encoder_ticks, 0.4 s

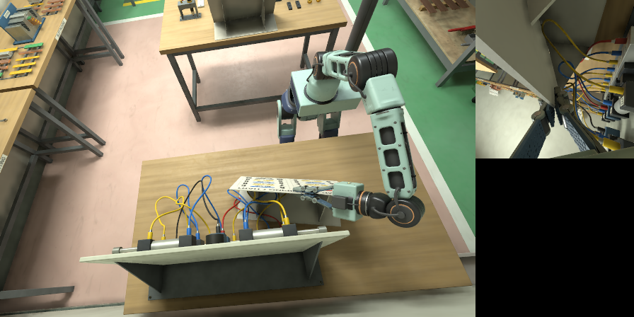R joints 6 46 9 70 -52 101 -85, 518 -213 247, -43 -71 -55, 86 -15 -49, 2. Torso joints 369. Base. Camera 739 -357 967, -46 -6 -89, 9 99 -11
2121,2567,2148,2848,1462,3193,1076,2,369,0,0,2048

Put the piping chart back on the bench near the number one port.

2136,2590,2139,2800,1467,3205,1064,0,369,0,0,2048
